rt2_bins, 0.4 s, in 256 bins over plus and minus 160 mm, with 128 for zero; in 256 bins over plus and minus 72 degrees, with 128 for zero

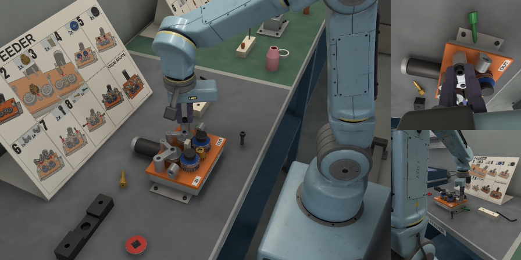R 411 116 85, 0 0 -100, -89 -46 0, 11. Camera 63 773 698, 33 -68 -66, -91 -41 -3

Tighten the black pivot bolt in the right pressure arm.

0 126 131 128 128 128 84 255
